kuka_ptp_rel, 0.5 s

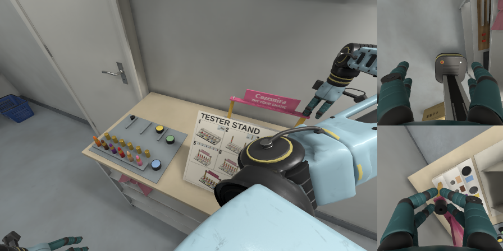R joints 56 135 -88 69 -59 79 34, 11 -737 220, -1 1 -100, 22 98 1, 2, tips 19 -11 128, 19 7 127, -19 20 130, -19 -18 130. L joints 49 46 -67 119 -117 96 -24, 382 149 62, 0 0 -100, 0 -100 0, 112, tips 19 66 131, 19 -66 131, -19 -66 131, -19 66 131. Torso joints 753. Base. Head -50 45. Camera 102 -64 607, 45 -55 -70, -77 -64 0

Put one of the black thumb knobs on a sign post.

R: PTP_REL {A1 -5.69, A2 1.37, A3 -0.73, A4 3.13, A5 5.64, A6 -3.75, A7 30.26}
R: GRIP(1.5)
L: PTP_REL {A1 0.00, A2 0.01, A3 0.00, A4 0.08, A5 -0.01, A6 0.03, A7 0.07}
